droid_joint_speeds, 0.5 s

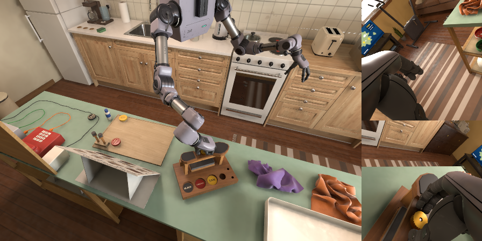R joints 32 27 65 59 -89 -74, 554 -406 166, 0 -1 -100, 42 91 0, 36, tips 15 21 124, 23 73 125, 5 73 125, -11 40 66, -27 38 59. L joints 24 25 91 25 -78 0, 592 424 256, 0 0 -100, -100 0 0, 96, tips 15 12 123, 26 -105 124, 5 -106 125, -16 -106 122, -40 -102 103. Torso joints 757. Base. Camera 848 -807 892, -52 45 -72, 66 75 -1

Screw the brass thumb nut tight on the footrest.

[0.00, 0.00, -0.01, 0.00, 0.00, 0.00, 0.74, 0.000, 0.013, 0.000, -0.002, -0.012, 0.000, 0.000, -0.016, 0.000, 0.000, 0.000, 0.000, 0.000, 0.000, 0.000, 0.00, 0.00, 0.00, 0.00, 0.00, 0.00, 0.00, 0.000, 0.000, 0.000, 0.000, 0.000, 0.000, 0.000, 0.000, 0.000, 0.000, 0.000, 0.000, 0.000, 0.000, 0.000, 0.000, 0.000, 0.000, 0.000]
